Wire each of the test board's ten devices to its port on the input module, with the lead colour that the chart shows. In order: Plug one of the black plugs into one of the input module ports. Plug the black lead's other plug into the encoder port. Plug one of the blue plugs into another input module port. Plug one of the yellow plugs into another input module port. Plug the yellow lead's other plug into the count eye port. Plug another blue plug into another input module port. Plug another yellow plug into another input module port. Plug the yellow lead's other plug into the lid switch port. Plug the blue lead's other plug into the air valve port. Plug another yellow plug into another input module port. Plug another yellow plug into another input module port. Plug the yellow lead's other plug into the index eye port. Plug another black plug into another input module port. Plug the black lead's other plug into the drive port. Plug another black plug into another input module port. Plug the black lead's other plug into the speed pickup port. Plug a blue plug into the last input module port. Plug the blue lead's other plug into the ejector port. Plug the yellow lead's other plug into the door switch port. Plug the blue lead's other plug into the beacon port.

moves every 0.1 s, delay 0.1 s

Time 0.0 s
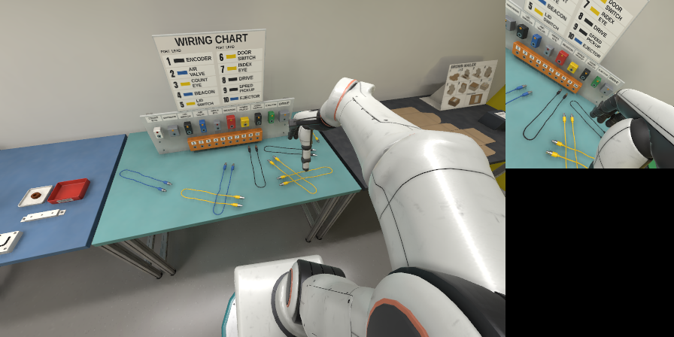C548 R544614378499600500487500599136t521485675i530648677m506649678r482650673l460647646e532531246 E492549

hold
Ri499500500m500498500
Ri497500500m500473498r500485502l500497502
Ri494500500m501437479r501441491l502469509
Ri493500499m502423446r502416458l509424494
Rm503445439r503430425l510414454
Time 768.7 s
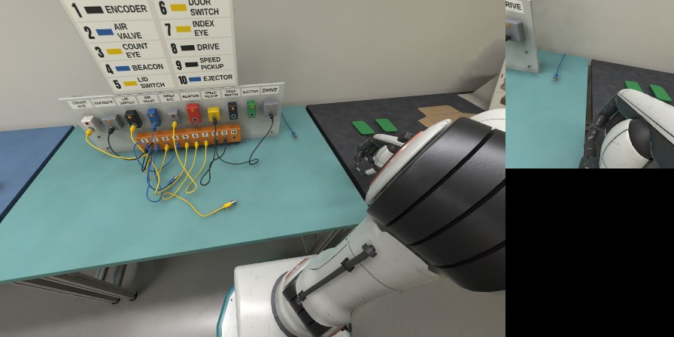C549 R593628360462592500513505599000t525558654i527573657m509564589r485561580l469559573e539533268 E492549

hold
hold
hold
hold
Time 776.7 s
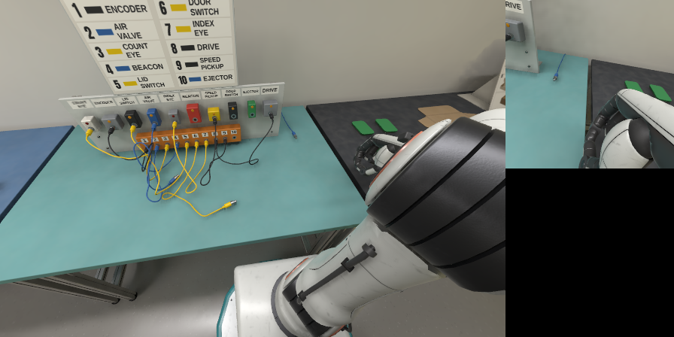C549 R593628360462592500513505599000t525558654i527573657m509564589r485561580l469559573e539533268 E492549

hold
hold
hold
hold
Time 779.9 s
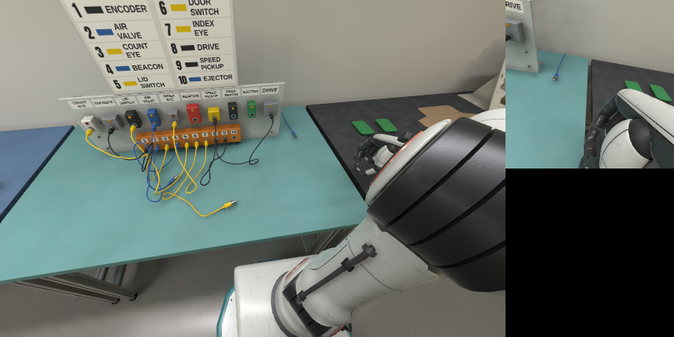C549 R593628360462592500513505599000t525558654i527573657m509564589r485561580l469559573e539533268 E492549

hold
hold
hold
hold
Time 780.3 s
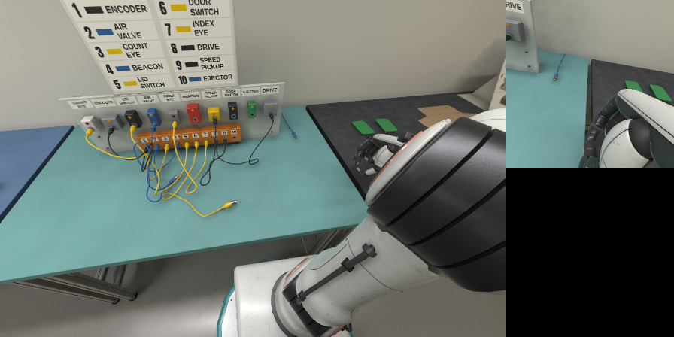C549 R593628360462592500513505599000t525558654i527573657m509564589r485561580l469559573e539533268 E492549

hold
hold
hold
hold
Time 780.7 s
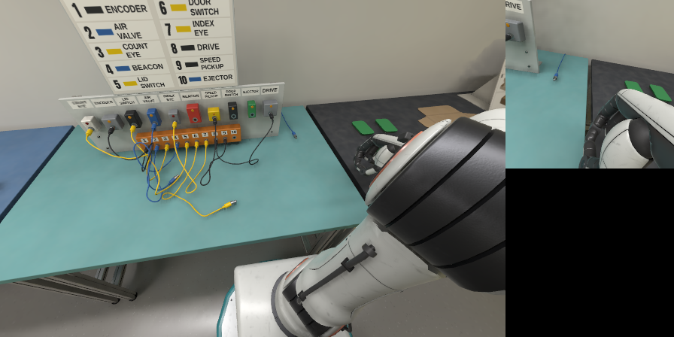C549 R593628360462592500513505599000t525558654i527573657m509564589r485561580l469559573e539533268 E492549

hold
hold
hold
hold
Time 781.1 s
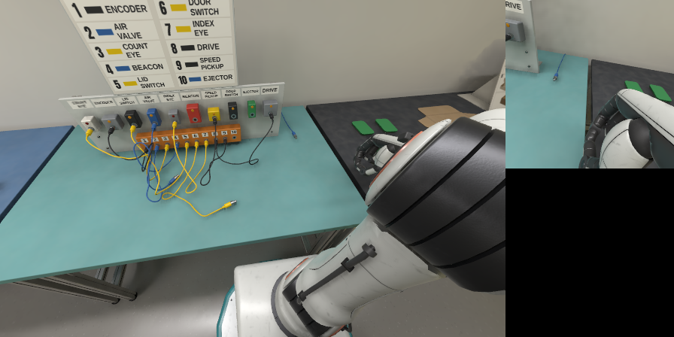C549 R593628360462592500513505599000t525558654i527573657m509564589r485561580l469559573e539533268 E492549

hold
hold
hold
hold
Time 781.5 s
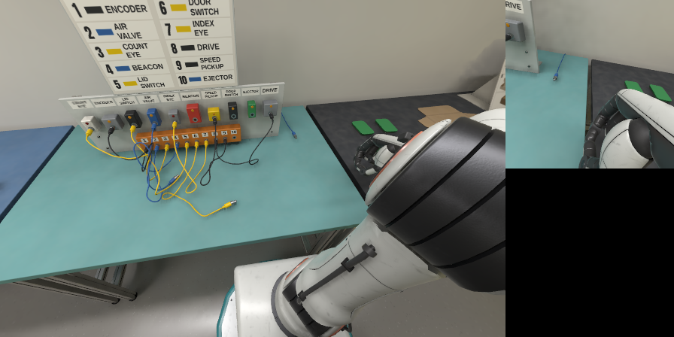C549 R593628360462592500513505599000t525558654i527573657m509564589r485561580l469559573e539533268 E492549

hold
hold
hold
hold
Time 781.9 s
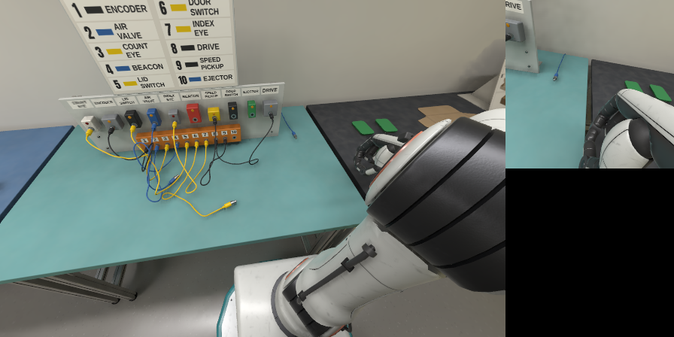C549 R593628360462592500513505599000t525558654i527573657m509564589r485561580l469559573e539533268 E492549

hold
hold
hold
hold
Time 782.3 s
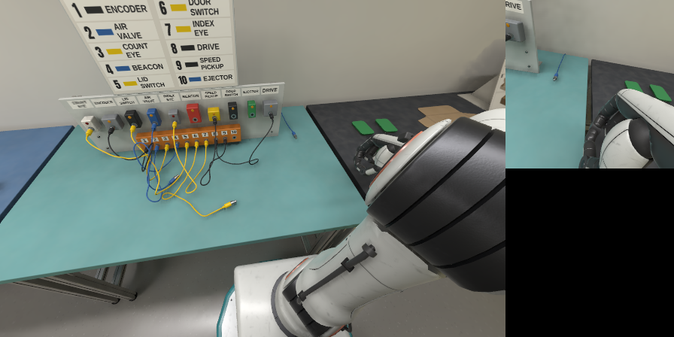C549 R593628360462592500513505599000t525558654i527573657m509564589r485561580l469559573e539533268 E492549

hold
hold
hold
hold
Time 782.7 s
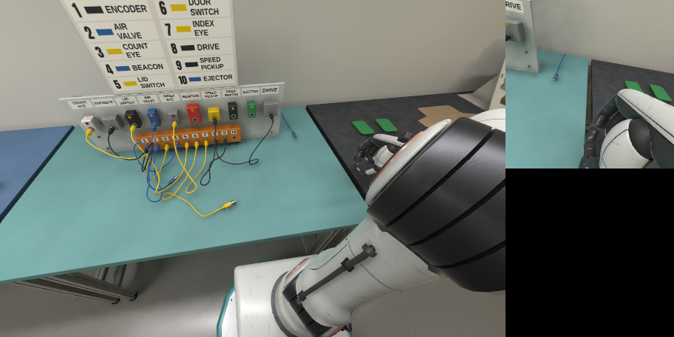C549 R593628360462592500513505599000t525558654i527573657m509564589r485561580l469559573e539533268 E492549

hold
hold
hold
hold
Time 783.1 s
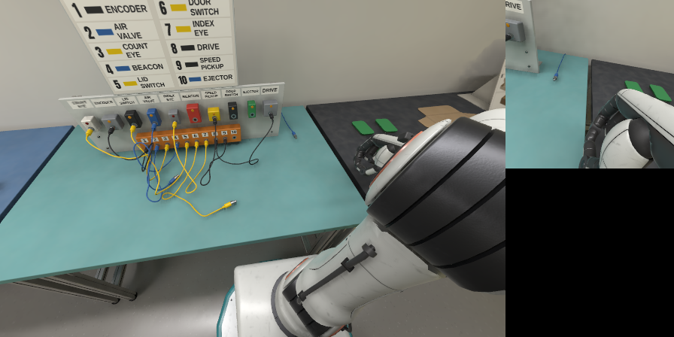C549 R593628360462592500513505599000t525558654i527573657m509564589r485561580l469559573e539533268 E492549

hold
hold
hold
hold
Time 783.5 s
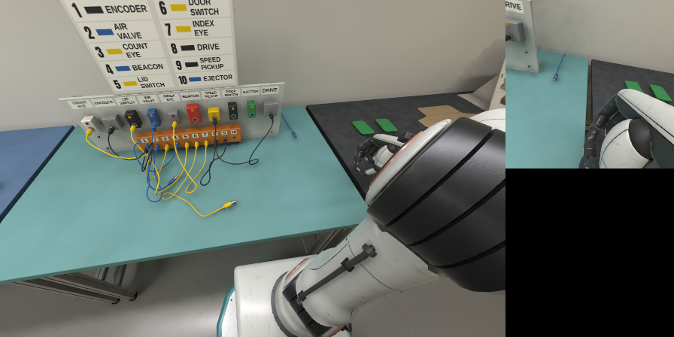C549 R593628360462592500513505599000t525558654i527573657m509564589r485561580l469559573e539533268 E492549

hold
hold
hold
hold
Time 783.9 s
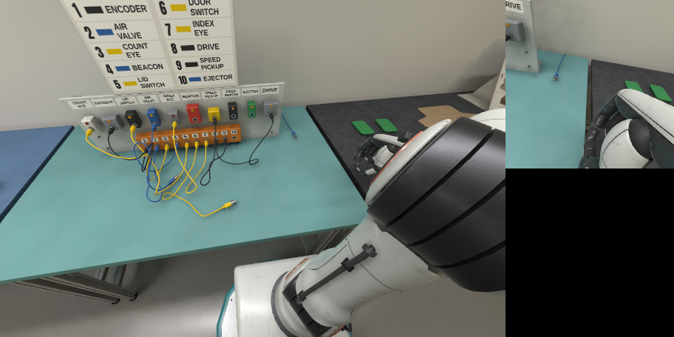C549 R593628360462592500513505599000t525558654i527573657m509564589r485561580l469559573e539533268 E492549

hold
hold
R496499506499502500500t501508496i501492495
R492499513498505501500t500501498i500500497m500499505r500499502l501499502
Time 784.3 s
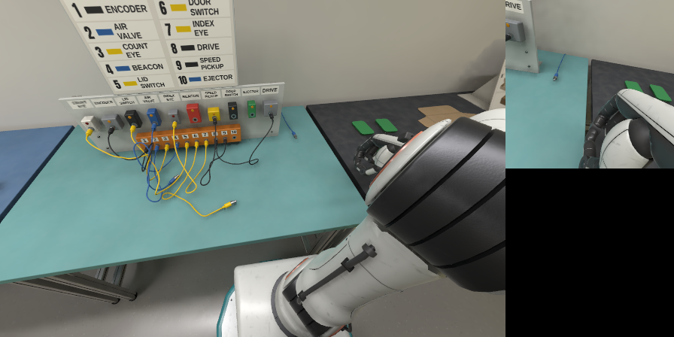C549 R592628361461592500514506599000t525558654i527573657m509564589r485561580l469559573e539533268 E492549

R490499521497508501500t499489502i498512499m500500507r500497509l501498504
R489499526496510501500t499484502i498516500m499499513r500498507l501497510
R488498528496511501500t500485502i498515501m499499511r500498510l501498509
R488497528496511500500i499508501r500499507
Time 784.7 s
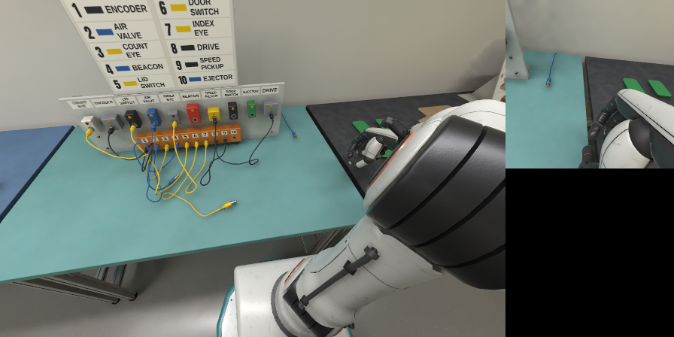C549 R587628372459591500528513595011t524544656i525589656m509562602r486558589l470556582e539533269 E492549

R488497528497511500500t500498499m500500503r500499504
R487498528497512501500m500500502r500500502l500500501
R486499527497512501500m500500501
R486499526498512501500
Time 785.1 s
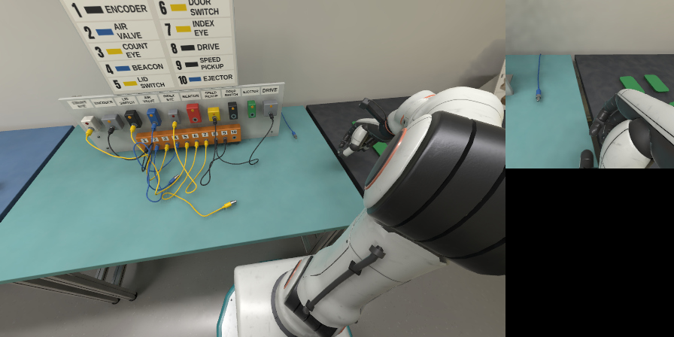C549 R581627384458591501543520588014t524542655i525592657m509562605r486557594l470556584e540533272 E492549

R485499525499512500500
R484498523499512500500
R485499522500512500500
R487501521501512500500
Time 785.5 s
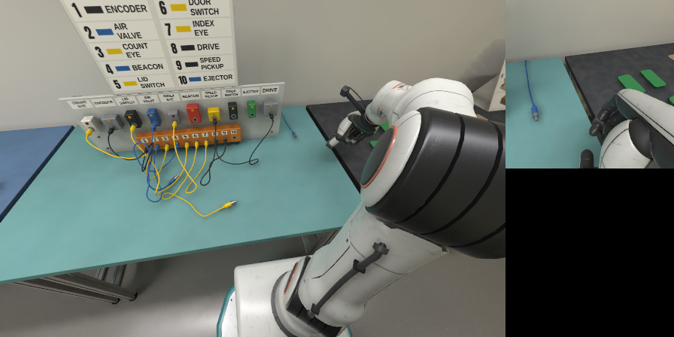C549 R575627395457590506558522578014t524542655i525592657m509562605r486557594l470556584e539534274 E492549

R487502521502512500500
R486502521502512500500
R486501522501512501500
R486500523501512501500
